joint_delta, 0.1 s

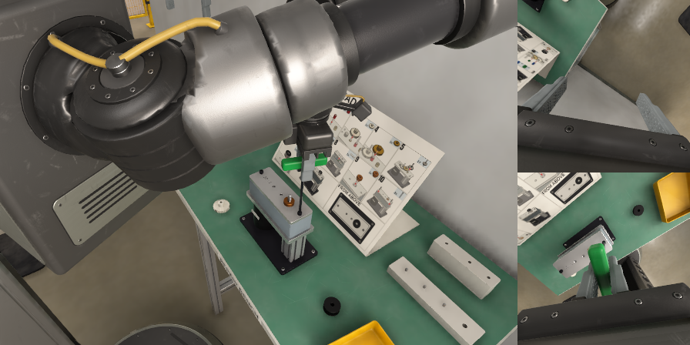R joints 111 41 -119 142 -70 -2 52, 361 -274 1108, 1 -2 -100, -71 -70 1, 17. L joints 117 18 -110 81 -83 27 150, 582 189 1257, 0 0 -100, 0 100 0, 110. Torso joints 899. Base. Camera -92 -473 1554, 61 41 -68, 55 -83 0

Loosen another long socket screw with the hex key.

R496500503499498498455483 L500499499498500501498500 B500500500
